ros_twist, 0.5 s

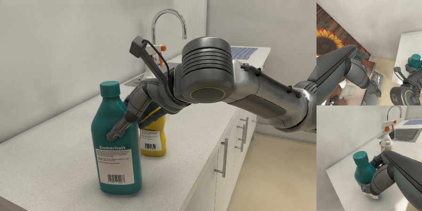R 720 -302 1071, 66 -23 -71, -33 -94 0, 58, tips 19 18 148, 25 94 149, 5 93 150, -15 90 144, -33 102 130. L 701 -102 1345, 0 0 -100, -100 0 0, 114, tips 18 13 147, 25 -124 148, 5 -124 149, -15 -125 145, -33 -123 122. Camera 766 168 1308, -26 -88 -39, -96 29 -4

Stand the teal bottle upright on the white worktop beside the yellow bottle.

right_twist: {linear: {x: 0.002, y: 0.000, z: 0.000}, angular: {x: 0.00, y: 0.00, z: 0.00}}
right_gripper: {position: 0.073}
right_thumb: {thumb_x: -0.002, thumb_y: -0.021, thumb_z: -0.002}
right_index: {index_x: -0.001, index_y: 0.018, index_z: 0.000}
right_middle: {middle_x: 0.000, middle_y: 0.017, middle_z: -0.001}
right_ring: {ring_x: 0.000, ring_y: 0.020, ring_z: 0.000}
right_little: {little_x: 0.000, little_y: 0.017, little_z: -0.004}
left_twist: {linear: {x: 0.001, y: -0.001, z: 0.000}, angular: {x: 0.00, y: 0.00, z: 0.00}}
left_gripper: {position: 0.114}
left_thumb: {thumb_x: 0.000, thumb_y: 0.000, thumb_z: 0.000}
left_index: {index_x: 0.000, index_y: 0.000, index_z: 0.000}
left_middle: {middle_x: 0.000, middle_y: 0.000, middle_z: 0.000}
left_ring: {ring_x: 0.000, ring_y: 0.000, ring_z: 0.000}
left_little: {little_x: 0.000, little_y: 0.000, little_z: 0.000}
